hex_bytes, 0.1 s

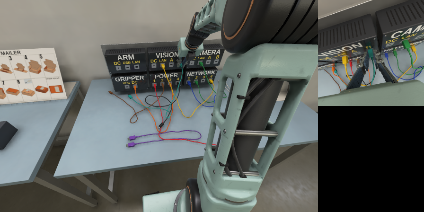R 124 343 676, -8 80 60, 99 0 13, 16. Base. Head -8 45. Camera 558, 0 71 71, 100 0 0

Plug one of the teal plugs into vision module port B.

7F47FC7E7800800800CC0800800800800800
